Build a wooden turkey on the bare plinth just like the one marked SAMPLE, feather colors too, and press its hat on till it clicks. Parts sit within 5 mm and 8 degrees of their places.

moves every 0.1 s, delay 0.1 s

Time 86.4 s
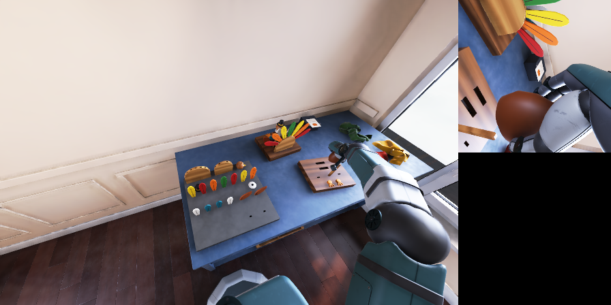C550 R639652375558581510483500598051t516513625i522579626m504578626e579576270 E570550

B532500494
B524500495
hold
Rt499517498i499489498m501493498
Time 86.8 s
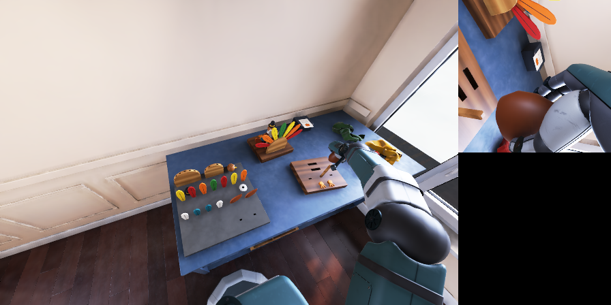C550 R638653375557581510483500598051t516513625i522579626m504578626e577576269 E570550

hold
hold
hold
hold
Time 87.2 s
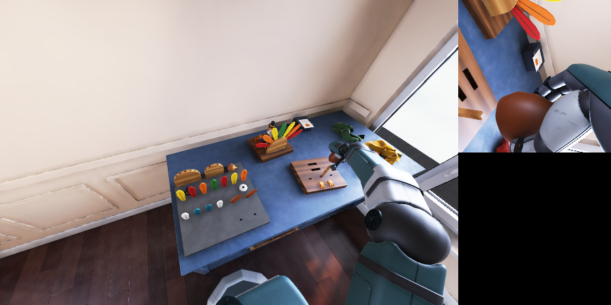C550 R639653375558581510483500598051t515512625i521578625m504578625e578576269 E570550

R499510499500501501500
R500521499
R501522499501501501500
R501516499
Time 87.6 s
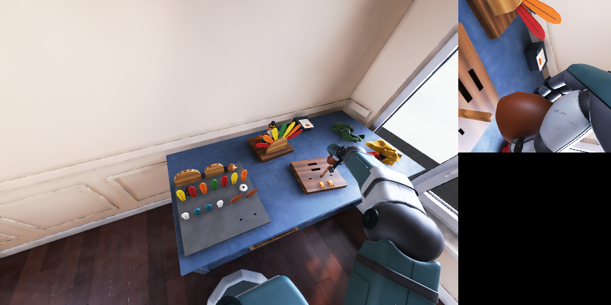C550 R639660375557582509484500599051t515512625i521578625m504578625e579579270 E570550

R501508499
R500502499500500500500t501517498
hold
R500499500
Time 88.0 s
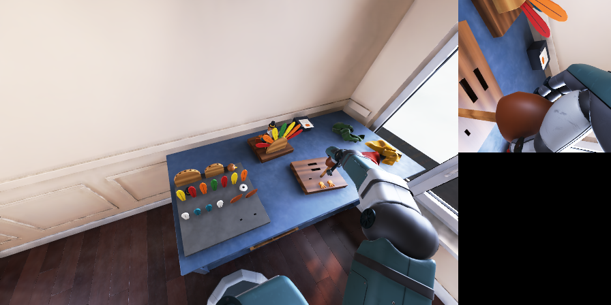C550 R639662375557582509484499599051t515512625i521578625m504578625e579580271 E570550

hold
hold
R500501499
R500502499
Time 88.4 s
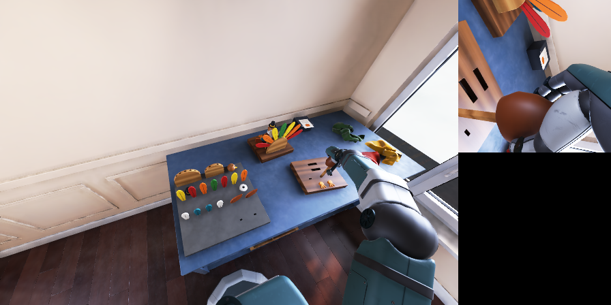C550 R639662375557582509484499599051t515512625i521578625m504578625e579580271 E570550

R501503500
R501504500
R500504500
R500503500
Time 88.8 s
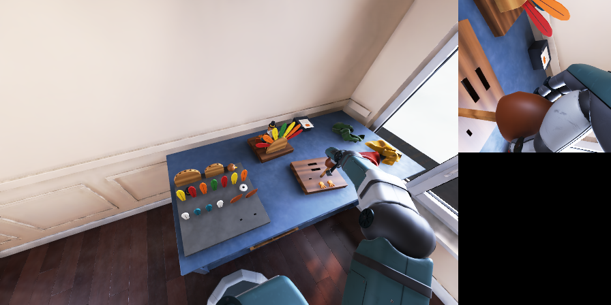C550 R639664375557582509484500599051t515512625i521578625m504578625e580582271 E570550

hold
Rt502517498i499490499
hold
hold
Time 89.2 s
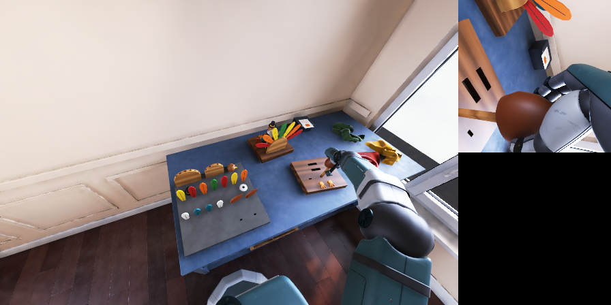C550 R639665375557582509484499599051t516512625i521578626m504578625e580582271 E570550

hold
hold
R501500499
Rt500518498
hold
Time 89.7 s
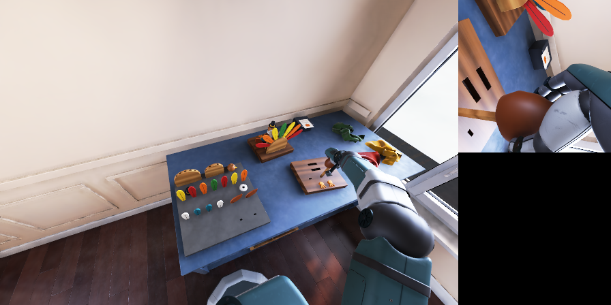C550 R640665375557582509484500599051t517512625i521578626m504578625e580582271 E570550

hold
R500513500500499499500
R499526500499498498500
R499533500499498498500
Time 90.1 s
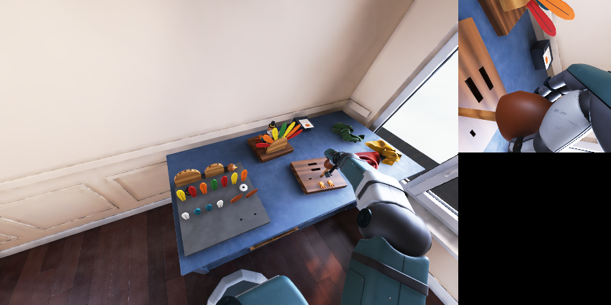C550 R639670375557581510483500599051t516512625i521579626m504578625e580585273 E570550

R500531499
R500532499
R500532499
R500533500
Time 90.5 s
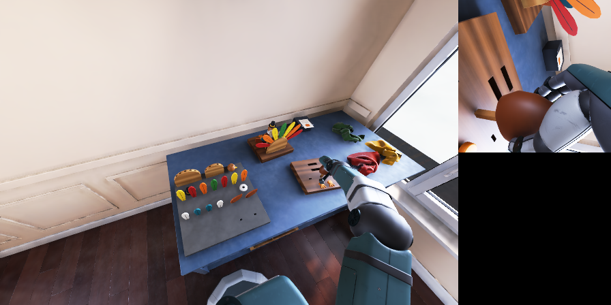C550 R639684375558581510482501598051t516512625i521579626m504578625e581593275 E570550

R500531501
R500521501
R500510500t499517497
hold
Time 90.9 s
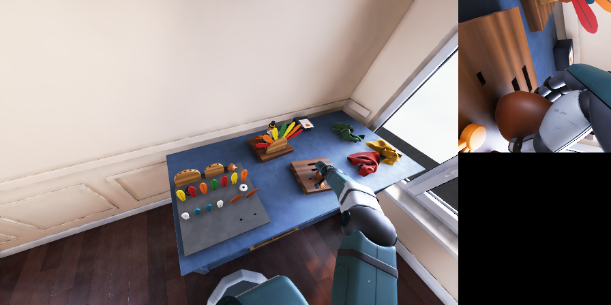C550 R639694375558581510482501598051t516512625i521578626m504578625e582601277 E570550

hold
Rt499513499i499492499m500495499
Rt500505500i500497500m500498500
Rt500499500i500501500m500501500
Rt500497500i500504500m500503500
Rt500495500i500505500m500505500
Rt500492500i500510500m500510500
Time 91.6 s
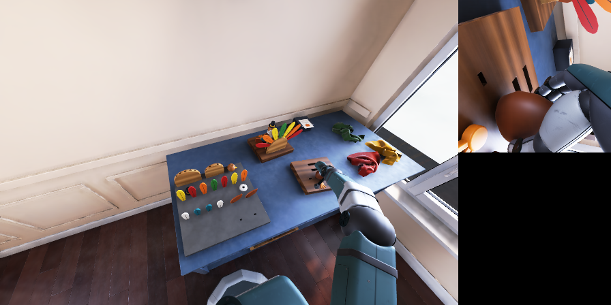C550 R639694375558581510482501598057t516509624i521582626m504581625e582601277 E570550

Rt499495500i500507500m500508500
Rt499498500
R500499500t499501500
R500490500
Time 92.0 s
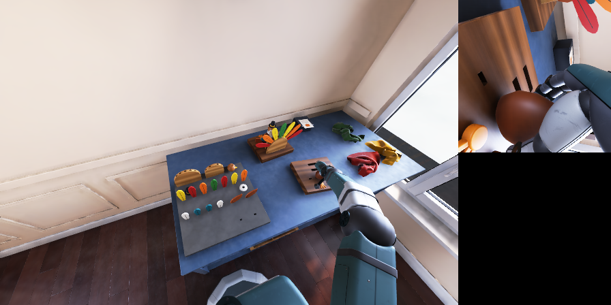C550 R639694375558581510482501598069t515504624i521589626m504588625e582601277 E570550

R500480499
R500471499
R500470500
R500480501
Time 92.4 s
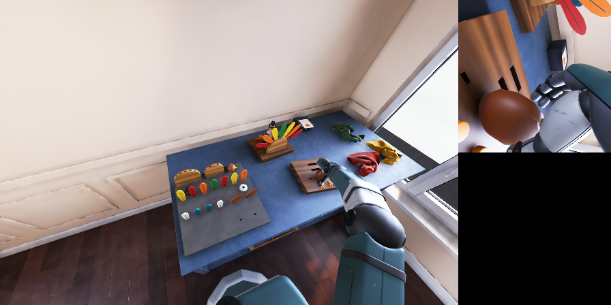C550 R639683375558581510482500598069t515505624i521589626m504589625e581593275 E570550

hold
hold
hold
R485493494500500501500t500506500i500496500m500494500
R467487489500499503500t500512500i500490500m500488500
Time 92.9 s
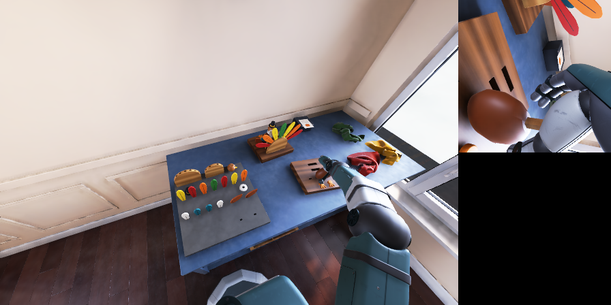C550 R639681375558581510482501598069t515505624i521589626m504588625e580589274 E570550

R455486486501499504500i500490500m500488500
R450490485501499505500t500511500i500489500m500488500
R449494485501499506500t500510500i500488500m500488500
R448496485500499506500t500509500i500487500m500490500
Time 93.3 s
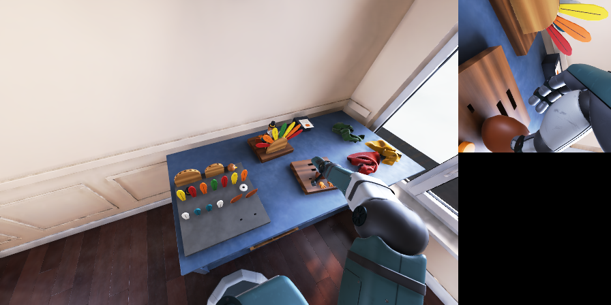C550 R619676369553584513480498598042t515518625i521576626m504574625e572574271 E570550

R446497485500499507500t500509500i500494500m500495500
R446498486500499507500t500503500i500495500m500497500
R445498486500499508500m500499500
R445497485500499508500t500503499i500495499m500497499
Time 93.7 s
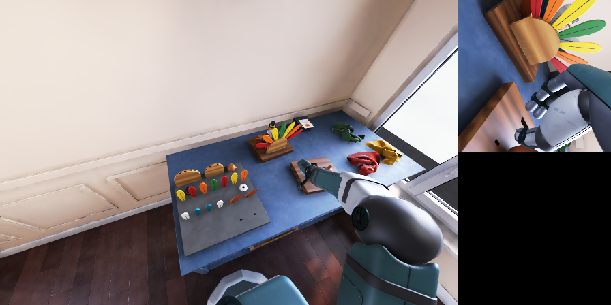C550 R596675363544589514479495598025t515526625i521566626m504566625e563565268 E570550

R444497485500499508500t500502500i501499500m500499500
R445499485500499509500
R446502485499499508500i500502500m500501500
R447504485499499508500
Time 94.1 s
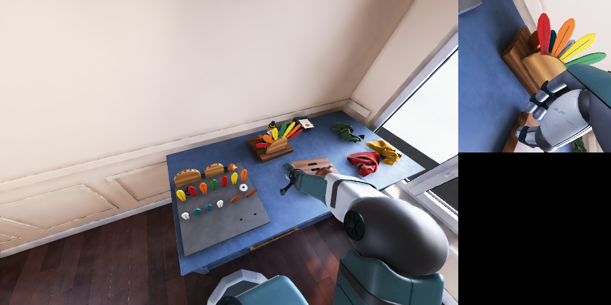C550 R573675356533593515478492597022t515528625i521564626m504565625e554559265 E570550

R448502486499499508500
R448500485499498508500
R446499487498497507500
R445501487498497507500
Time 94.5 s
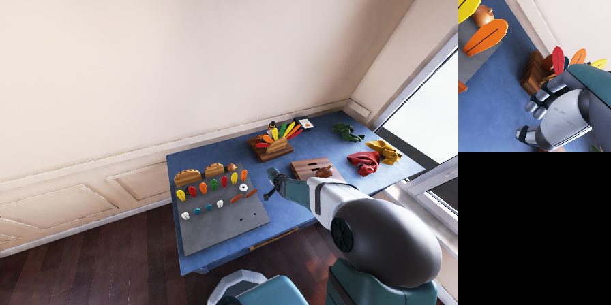C550 R550675349522596515477490597022t515528625i521565625m504565625e545555262 E570550

R446502486498496507500
R446503483498496506500
R446505481498495505500
R446507482498494505500
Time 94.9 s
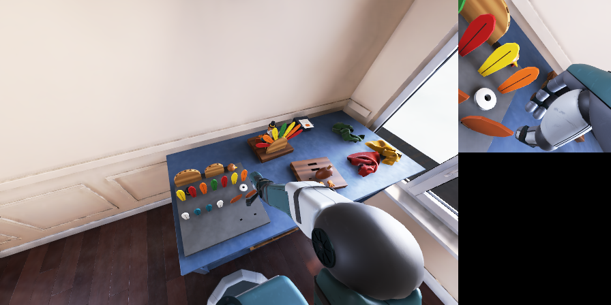C550 R527677343513598513472491596023t515528625i521566625m504565625e536554260 E570550

R451510485498495504500
R460512488499495503500
R476508493
hold
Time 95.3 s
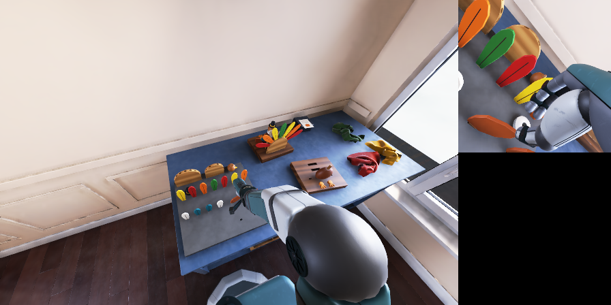C550 R509681337507599512465492593022t515528625i521566625m504565625e529556261 E570550

hold
R499500499
R499502500
R502514502499501500500
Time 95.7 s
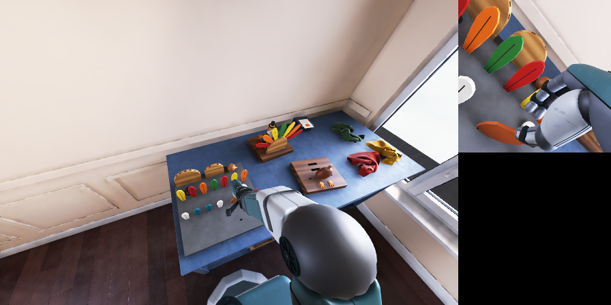C550 R508681337507599512465491593022t515528625i521566625m504565625e529556261 E570550

R504526503
R502530501
R500526498
R499514498
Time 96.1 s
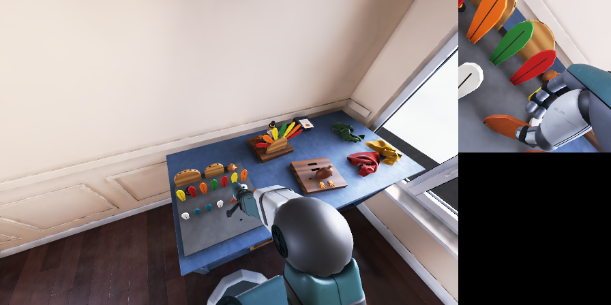C550 R509692337507599510466492594022t515528625i521566625m504565625e528563268 E570550

R500504499
hold
hold
Rt500506500i500495500m500496500
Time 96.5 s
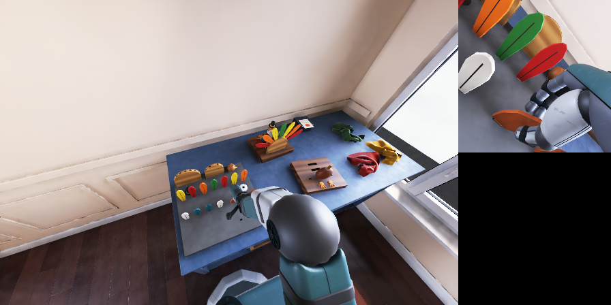C550 R509694337507599511466492594022t515528625i521566625m504565625e527564268 E570550

hold
Rt500506500i500495500m500496500
Rt500505500i500495500m500496500
Rt500505500i500495500m500496500
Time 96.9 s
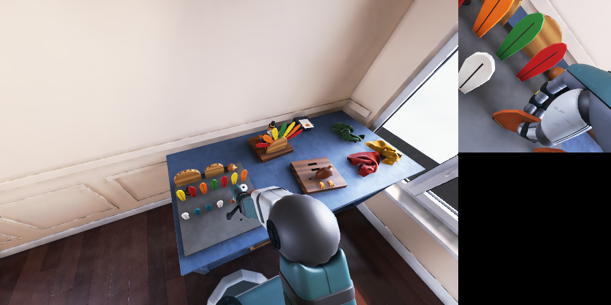C550 R509694337507599511466492594011t515535625i521560626m504561625e527564268 E570550

Rt500505500i500495500m500496500
Rt500505500i500494500m500495500
Rt500502500i500497500m500495500
R500499500t500501499i500500499m500498500
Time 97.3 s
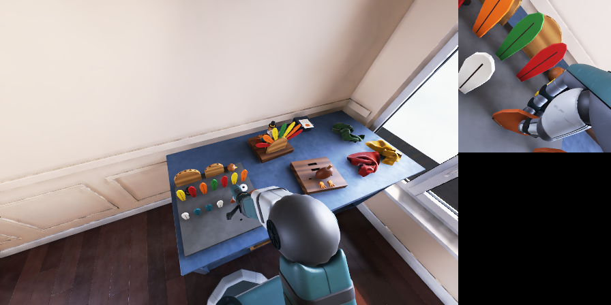C550 R509694337507599511466492594003t515537625i521555626m504556626e527564268 E570550

R501493501t500507497i500496498m500500499
R502487501500501500500t501512496i500494498m500500499
R503482501t501514496i500491498m500498499
R505478501500501500500m500496498
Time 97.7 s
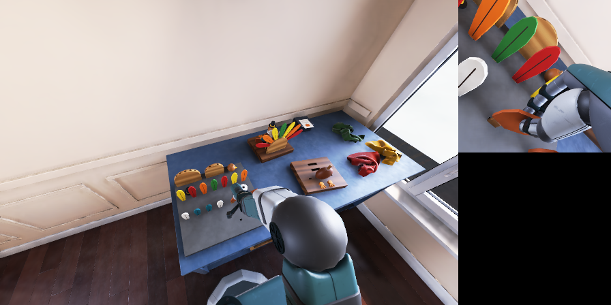C550 R510689337506599511467492594002t515539624i522555626m504557625e528561266 E570550

R512468502500501499500i499491497
R521458503501502498500
R530456503501503497500
R536459502501503497500
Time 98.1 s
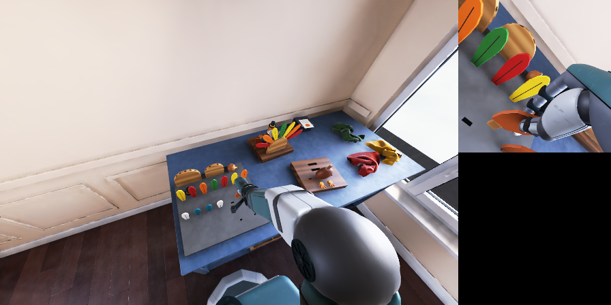C550 R518673338509599512469492595002t515539625i521555626m504557625e534551256 E570550

R539460504501504496500
R539458505501504496500
R538458505501504497500
R535461503501504497500
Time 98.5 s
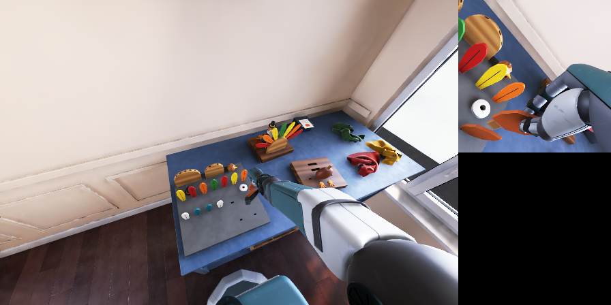C550 R534655340515598513474491596002t515539625i521555626m504557625e540542245 E570550

R523476502
hold
hold
hold
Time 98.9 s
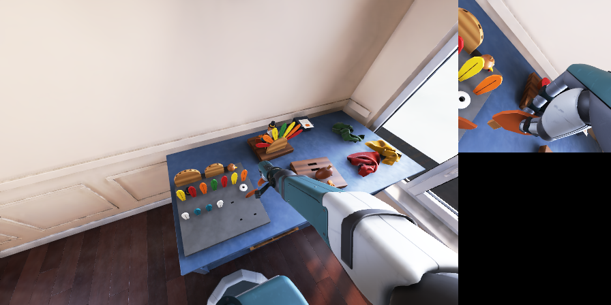C550 R539649341517598513476491597002t515539625i521555626m504557625e542540241 E570550

R501500499500500500500
hold
B502500500
B508500500
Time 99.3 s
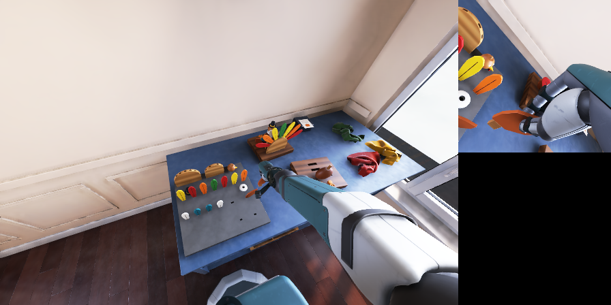C550 R540649341517598513476491597002t515539625i521555626m504557625e542540241 E570550

B518500500
R502500501 B527500499
R502500501 B536500498
B544500498
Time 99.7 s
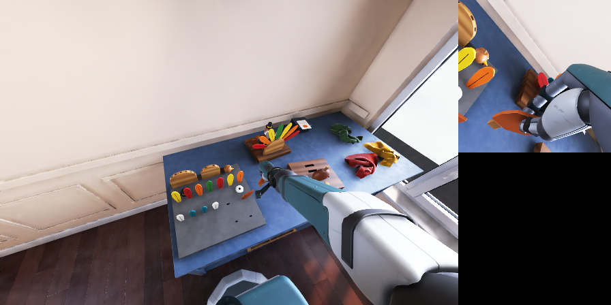C550 R540649341517598513476491597002t515539625i521555626m504557625e543540241 E570550

B551500498
B556500498
B561500499
B566500500
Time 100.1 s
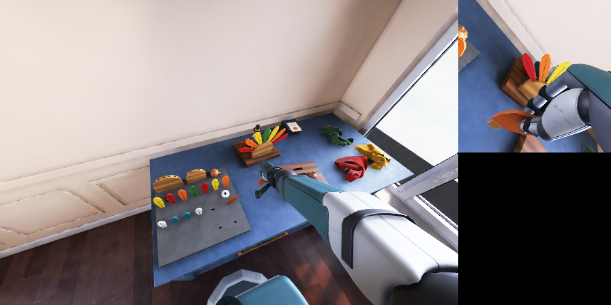C550 R540649341517598513476491597002t515539625i521555626m504557625e543540241 E570550

B569500500
B570500499
B570500499
B568500500
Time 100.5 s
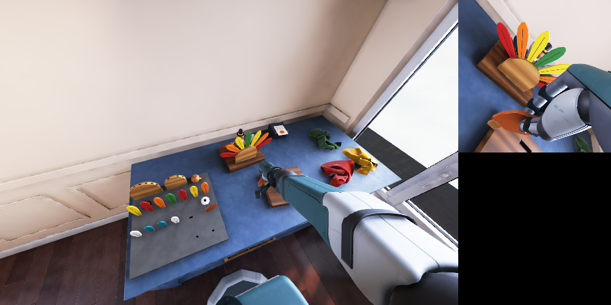C550 R540649341517598513476491597002t515539625i521555626m504557625e542540241 E570550

B565500500
B562500500
Rt503512496 B557500500
B551500500
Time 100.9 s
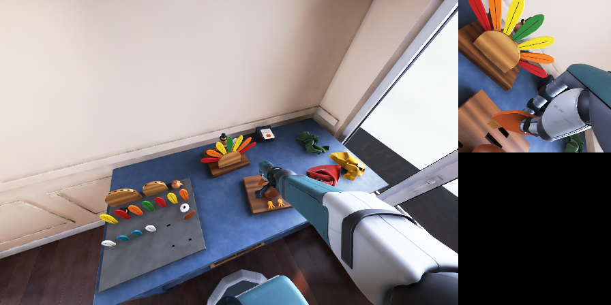C550 R539649341517598513476491597002t515539625i521555626m504557625e542540241 E570550

B544500500
B536500500
B527500500
B518500500
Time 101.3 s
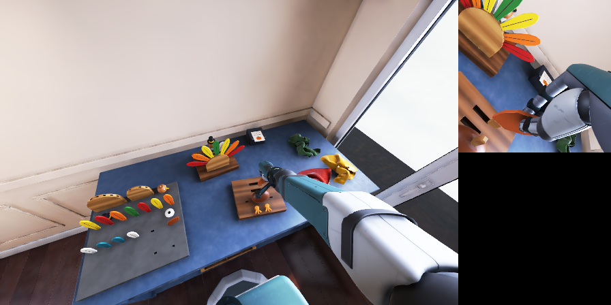C550 R539649341517598513476491597002t516539625i521555626m504556625e542540241 E570550

B509500500
hold
hold
hold
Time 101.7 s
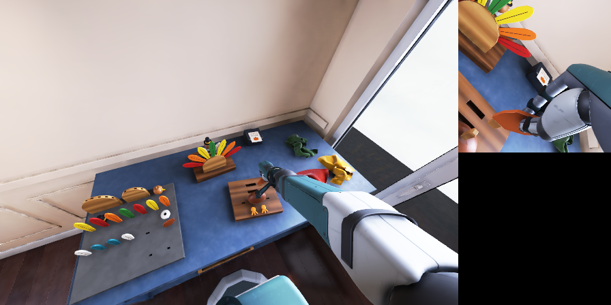C550 R540649341517598513476491597002t516539625i521555626m504556625e542540241 E570550

hold
R516510500500503500500 B500500500
R530522500501506500500
R534533500501507500500
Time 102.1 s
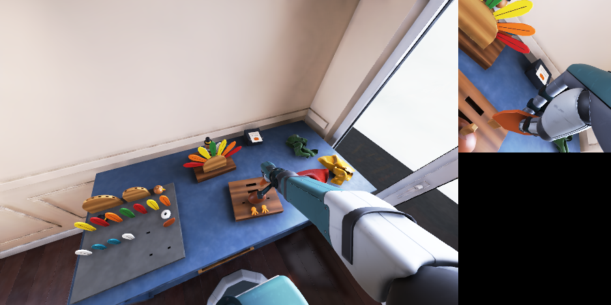C550 R546654341517598512480491598002t516539625i521555626m504556625e544542244 E570550

R531539501501506499500
R523544500501504499500
R515546500502503499500
R508542500
